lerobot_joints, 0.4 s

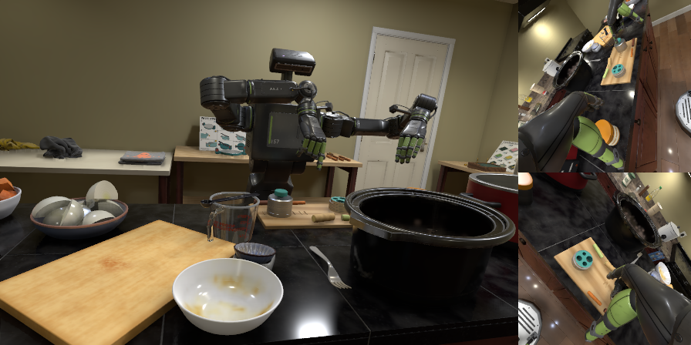R joints 107 22 -85 113 82 -92 74, 404 -13 154, -15 -14 -98, 95 25 -18, 72, tips 15 -12 123, 15 106 124, 6 44 74, -10 41 66, -21 39 60. L joints 78 89 -55 111 114 -78 -25, 378 358 171, 0 0 -100, -65 76 0, 96, tips 15 12 123, 21 -106 124, 4 -106 125, -13 -107 122, -28 -104 102. Torso joints 472. Base. Camera 1348 -400 325, -95 23 -22, 21 97 8
{"right_j1.pos": 106.8, "right_j2.pos": 22.1, "right_j3.pos": -85.1, "right_j4.pos": 112.9, "right_j5.pos": 81.8, "right_j6.pos": -92.4, "right_j7.pos": 73.6, "right_grip.pos": 75, "right_thumb_x.pos": 15.1, "right_thumb_y.pos": -12.3, "right_thumb_z.pos": 123.0, "right_index_x.pos": 15.4, "right_index_y.pos": 105.5, "right_index_z.pos": 123.8, "right_middle_x.pos": 6.4, "right_middle_y.pos": 43.8, "right_middle_z.pos": 74.5, "right_ring_x.pos": -9.8, "right_ring_y.pos": 40.6, "right_ring_z.pos": 66.4, "right_little_x.pos": -21.3, "right_little_y.pos": 39.3, "right_little_z.pos": 60.2, "left_j1.pos": 77.6, "left_j2.pos": 89.2, "left_j3.pos": -54.6, "left_j4.pos": 111.1, "left_j5.pos": 114.4, "left_j6.pos": -77.8, "left_j7.pos": -24.8, "left_grip.pos": 100, "left_thumb_x.pos": 15.0, "left_thumb_y.pos": 12.0, "left_thumb_z.pos": 123.1, "left_index_x.pos": 21.1, "left_index_y.pos": -105.7, "left_index_z.pos": 124.2, "left_middle_x.pos": 4.0, "left_middle_y.pos": -106.2, "left_middle_z.pos": 125.3, "left_ring_x.pos": -12.6, "left_ring_y.pos": -106.9, "left_ring_z.pos": 121.5, "left_little_x.pos": -28.1, "left_little_y.pos": -104.4, "left_little_z.pos": 102.2, "t1.pos": 472.4, "forward.pos": 0.0, "left.pos": 0.0, "turn_left.pos": 0.0}

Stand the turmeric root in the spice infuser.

{"right_j1.pos": 118.7, "right_j2.pos": 13.8, "right_j3.pos": -99.9, "right_j4.pos": 111.9, "right_j5.pos": 81.3, "right_j6.pos": -91.0, "right_j7.pos": 81.0, "right_grip.pos": 75, "right_thumb_x.pos": 14.9, "right_thumb_y.pos": -11.9, "right_thumb_z.pos": 123.1, "right_index_x.pos": 15.7, "right_index_y.pos": 105.6, "right_index_z.pos": 124.2, "right_middle_x.pos": 6.4, "right_middle_y.pos": 43.8, "right_middle_z.pos": 74.3, "right_ring_x.pos": -9.8, "right_ring_y.pos": 40.0, "right_ring_z.pos": 67.1, "right_little_x.pos": -21.1, "right_little_y.pos": 39.3, "right_little_z.pos": 60.1, "left_j1.pos": 77.6, "left_j2.pos": 89.1, "left_j3.pos": -54.5, "left_j4.pos": 111.1, "left_j5.pos": 114.4, "left_j6.pos": -77.8, "left_j7.pos": -24.7, "left_grip.pos": 100, "left_thumb_x.pos": 15.0, "left_thumb_y.pos": 11.9, "left_thumb_z.pos": 123.1, "left_index_x.pos": 21.1, "left_index_y.pos": -105.6, "left_index_z.pos": 124.2, "left_middle_x.pos": 4.0, "left_middle_y.pos": -106.2, "left_middle_z.pos": 125.3, "left_ring_x.pos": -12.6, "left_ring_y.pos": -106.9, "left_ring_z.pos": 121.5, "left_little_x.pos": -28.2, "left_little_y.pos": -104.3, "left_little_z.pos": 102.2, "t1.pos": 472.7, "forward.pos": 0.0, "left.pos": -0.1, "turn_left.pos": 0.0}
